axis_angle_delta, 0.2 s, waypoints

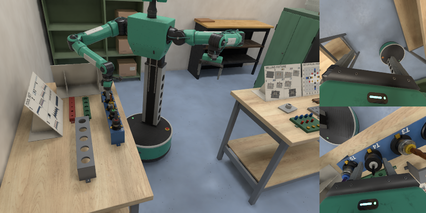R 543 -91 149, 0 1 -100, 92 39 0, 60. L 437 548 424, 0 0 -100, 0 -100 0, 110. Base. Camera 1658 649 960, -79 -25 -56, -36 93 9

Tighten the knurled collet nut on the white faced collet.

right position: 0.0 0.0 0.0; rotation: -0.55 -0.38 -0.74 0.1
left position: 0.0 0.0 0.0; rotation: 0.63 -0.77 0.08 0.1
base: 0.0 0.0 0.0
